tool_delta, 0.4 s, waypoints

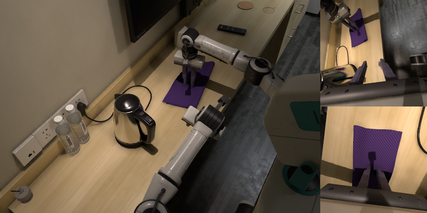R 83 972 998, 0 100 0, -91 0 41, 24. L 85 848 642, -7 85 53, 83 34 -44, 51. Camera 1739, -4 75 66, 100 5 0

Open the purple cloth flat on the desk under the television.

R499497503500500498486 L500500501
